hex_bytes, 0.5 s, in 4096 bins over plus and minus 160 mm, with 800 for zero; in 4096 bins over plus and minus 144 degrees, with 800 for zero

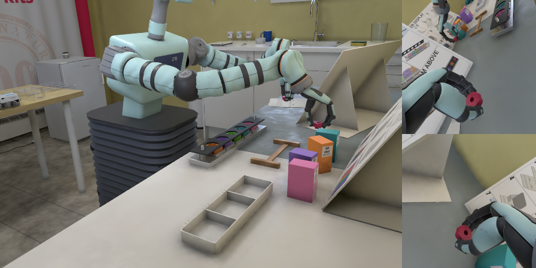R 334 320 952, 0 100 0, 95 0 -31, 23, tips 12 20 104, 20 56 106, 5 55 105. L 320 321 1291, 0 100 0, -21 0 98, 23, tips 13 -20 104, 20 -55 105, 6 -55 105. Base. Camera 384, -2 33 94, 100 5 0

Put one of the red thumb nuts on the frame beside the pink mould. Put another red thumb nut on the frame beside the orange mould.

7E57E77F0800800800E668008008008008008008008008008257F77EB800800800E5880080080080080080080080080057D3857FD
